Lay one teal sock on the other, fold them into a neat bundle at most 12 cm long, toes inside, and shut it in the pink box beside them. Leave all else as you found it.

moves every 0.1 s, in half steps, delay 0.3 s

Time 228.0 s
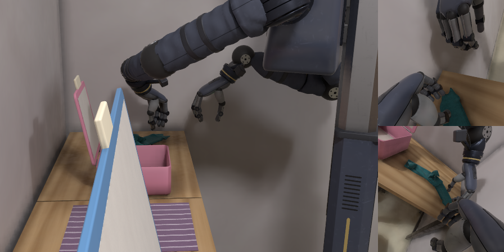C516 R517607638501600501400501500038t515520624i521573625m504573625r488574621l472576609e617582648 L475616645500600500445500417030t515476624i521431625m504430625r488430622l473428610e482548553

L504518504
L504516502
hold
L500502500
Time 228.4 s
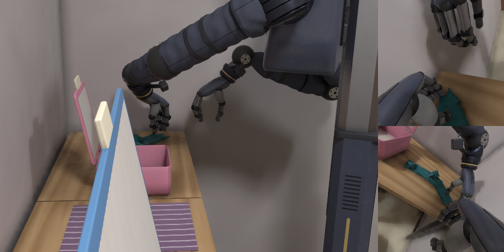C516 R517607638501600501400501500038t515520624i521573625m504573625r488574621l472576609e617582648 L476620646500600500443500418030t515476624i521431625m504430625r488430622l473428610e485549557

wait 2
L500502500
L500504500
L500506500
L500506500
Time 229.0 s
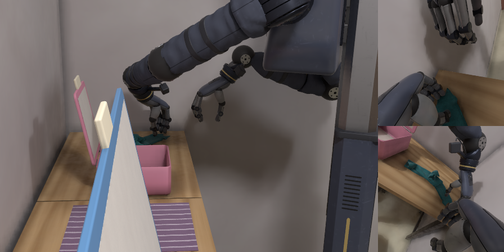C516 R517607638501600501400501500038t515520624i521573625m504573625r488574621l472576609e617582648 L477621647500600500443500418030t515476624i521431625m504430625r488430622l473428610e486550558

L500506500
L500508500
L500508500
L500506500
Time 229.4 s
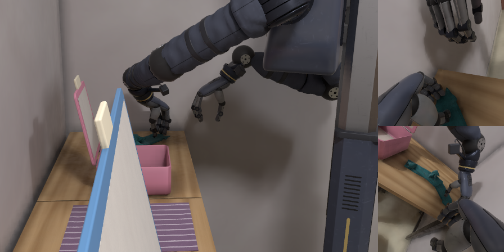C516 R517607638501600501400501500038t515520624i521573625m504573625r488574621l472576609e617582648 L476623647500600500443500418030t515476624i521431625m504430625r488430622l473428610e487551559

L500506500
L500508500
L500508498
L500508498
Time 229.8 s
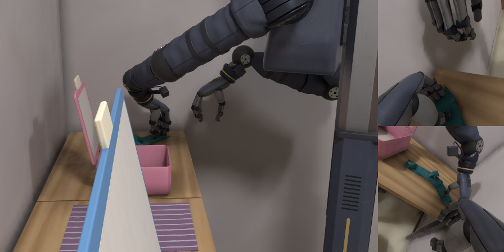C516 R517607638501600501400501500038t515520624i521573625m504573625r488574621l472576609e617582648 L476624647500600500443500418030t515476624i521431625m504430625r488430622l473428610e488551559

Lm499500500
hold
Lr500502500l500503500
Lt500495500i500502500m500501500r500505500l500506500
Lt501490498i500504499m500502499
Lt501488497i500506499m501503499
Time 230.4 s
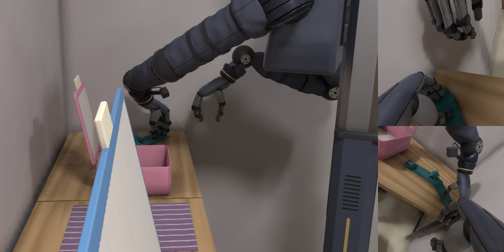C516 R517607638500600501400500500038t515520624i521573625m504573625r488574621l472576609e617582648 L477624647500600501443500418030t515476624i521431625m504431625r488430622l473428610e488551560

Lt501492498i500504499r500502500l500502500
Lt500499500i500501500r500502500
Lt499503502i500499501m500500501r500502500
Ll500501500
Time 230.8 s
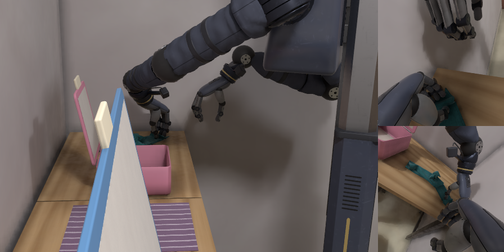C516 R517607638501600501400501500038t515520624i521573625m504573625r488574621l472576609e617582648 L477625647500600501443500418018t516467622i521435624m504433624r488435622l473434610e488551560

Lt500498500i500502500m500501501r500502500l500502500
Lt500495499i500504500m500503500r500502500
Lt500494499r500502500l500502500
Lm500503500r500502500l500502500
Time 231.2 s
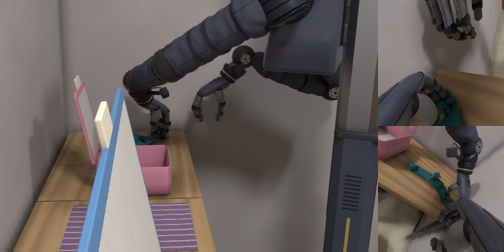C516 R517607638500600501400500500038t515520624i521573625m504573625r488574621l472576609e617582648 L477625647500600501443501418017t515467623i521436625m504434624r488437622l472435610e488551560

L498508498t500496499i500503499m500503500r500503500l500503500
Li500503499
Lt500497499m500502500r500502500l500502500
hold
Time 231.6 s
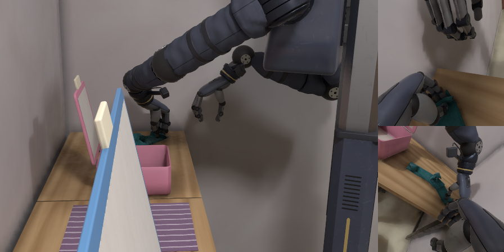C516 R517607638500600501400500500038t515520624i521573625m504573625r488574621l472576609e617582648 L477625647500600501443501418008t516462622i521440624m504438624r488440622l472438610e488551560

L498508496i500501500r500501500l500501500
Lm500501500r500501500
Li500501500
Lr500501500l500501500
Li500501500
Lt500498500
hold
Li500501500
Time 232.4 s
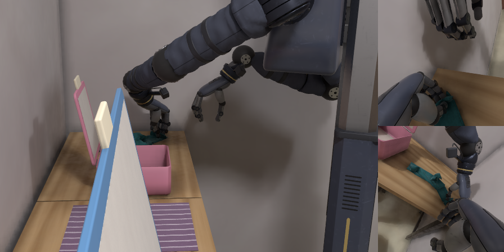C516 R517607638500600501400500500038t515520624i521573625m504573625r488574621l472576609e617582648 L477625647500600501443501418003t516459622i521442623m504441624r488443622l472441610e489551560

Li500502500m500501500r500501500l500501500
hold
Lt500498499
Lt501495498i500503499m500502500r500501500
Lt502487495i500508498m500504500
Lt502484493i500509497m500504499
Lm500504499l500501500
Lt502484493i499510497m500504499r500501500l500502500
L500504496t502484493
L498500496t502483493i499511497r500502500
L498494498i499512496m500504499l501501500
L498490498m500505498r500502500l501502500
L500484498498498500500t502482492i499513495r500502500
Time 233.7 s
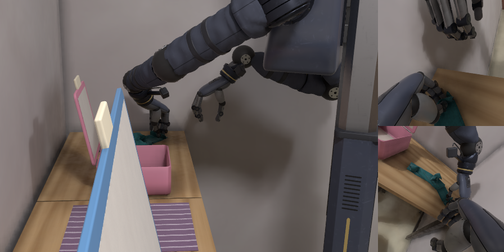C516 R517607638500600501400500500038t515520624i521573625m504573625r488574621l472576609e617582648 L477625647500600501443501418000t516458622i521443624m504445624r488445622l472444610e488551560

L498482496
L498480496
L496480496500498500500i500514495
L496480496m500505498
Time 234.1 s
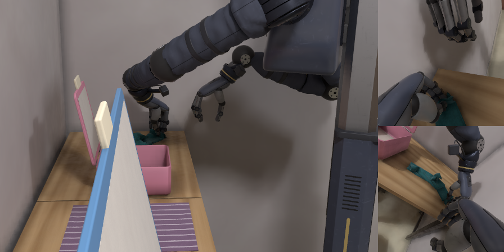C516 R517607638501600501400501500038t515520624i521573625m504573625r488574621l472576609e617582648 L476623647500600500444500417000t515457622i520443625m504445624r488447622l473446610e487551559

L495482493500498500500l500501500
L497484492500498500500r500501500
L495486491500496500500t502481492m501505498
L497490494
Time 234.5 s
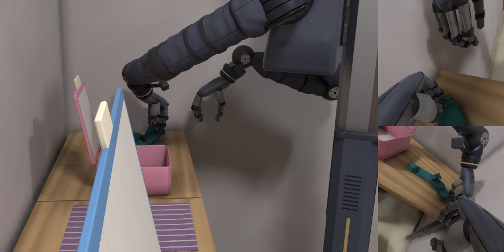C516 R517607638501600501400501500038t515520624i521573625m504573625r488574621l472576609e617582648 L476618646500600499445499416000t515457622i520443625m504445624r488448622l473446609e484549556

L496492496
Li500515494
Lm500506497l500501500
Lt502481491
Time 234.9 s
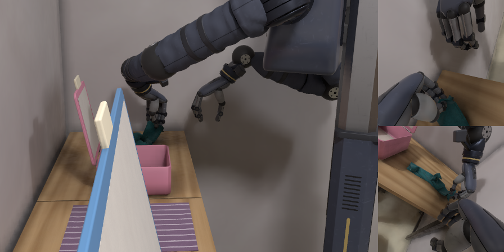C516 R517607638501600501400501500038t515520624i521573625m504573625r488574621l472576609e617582648 L475615644500600500447500415000t516457622i520443625m504445624r488449622l473447609e482549553

hold
Lr500501500
L500498498
L496494496500498500500
L495492493500496500500
L493490489500494500500
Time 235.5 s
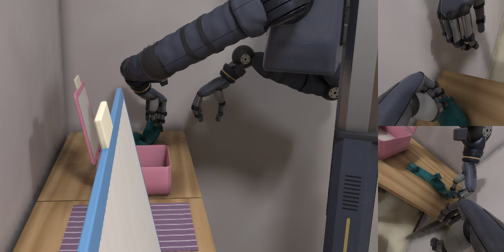C516 R517607638501600501400501500038t515520624i521573625m504573625r488574621l472576609e617582648 L474615644500600500447500415000t517457622i522443626m504446624r488449622l473448609e482548552

L491488487500494500500
L489488485500494500500
L491488485500494500500
L488492483500492500500
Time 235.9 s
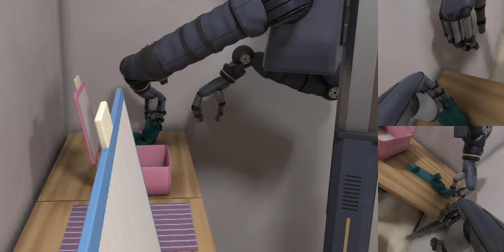C516 R517607638501600501400501500038t515520624i521573625m504573625r488574621l472576609e617582648 L474613643500600500449500414000t517457622i522443626m504446624r488450622l473448609e481548550

L488492483500492500500
L486494479500490500500e487494473
L486494477500490500500e485492470
L486496475500490500500
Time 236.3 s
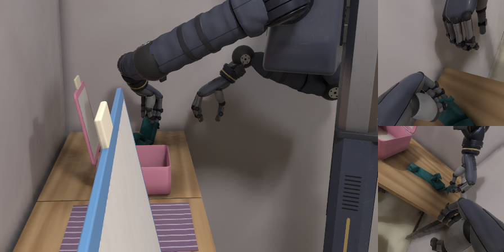C516 R517607638501600501400501500038t515520624i521573625m504573625r488574621l472576609e617582648 L471611639500600500453499412000t517457622i522443626m504446624r488450622l473448609e478547545

L488496475500490500500
L488498477500490500500
L490500477500490500500
L490502477500492500500
